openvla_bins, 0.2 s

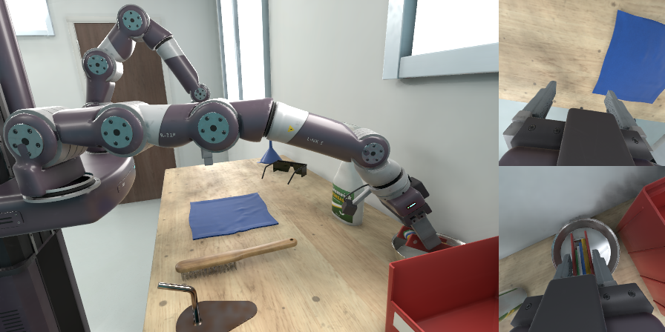R 348 137 531, 61 76 22, 0 28 -96, 40. L -152 -28 947, 5 96 28, 26 26 -93, 94. Camera 1274, -6 -96 -28

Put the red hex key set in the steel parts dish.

128 136 129 129 130 127 80 128 128 128 128 128 128 255
